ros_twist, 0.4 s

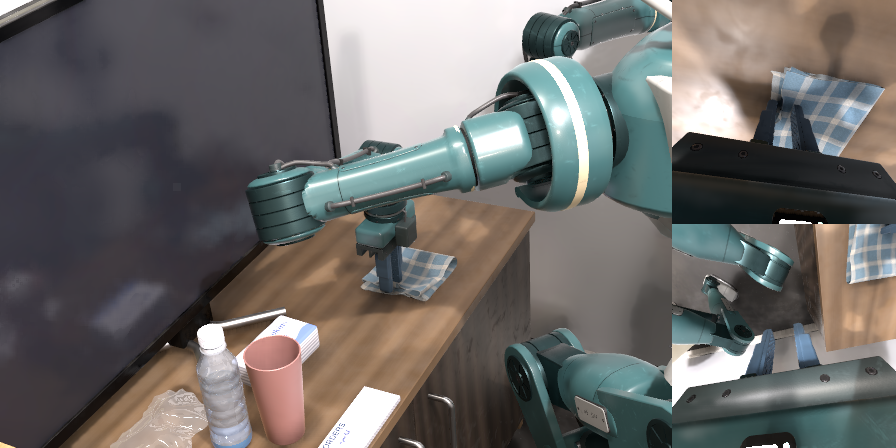R 249 112 695, 0 0 -100, 72 70 0, 26. L 341 342 519, 1 1 -100, 68 -73 0, 20. Camera -954 711 1421, 84 -19 -51, -28 -95 -11

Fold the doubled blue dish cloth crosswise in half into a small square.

right_twist: {linear: {x: 0.000, y: 0.000, z: 0.000}, angular: {x: 0.00, y: 0.00, z: 0.00}}
right_gripper: {position: 0.026}
left_twist: {linear: {x: -0.001, y: -0.001, z: -0.001}, angular: {x: 0.00, y: 0.00, z: 0.00}}
left_gripper: {position: 0.010}
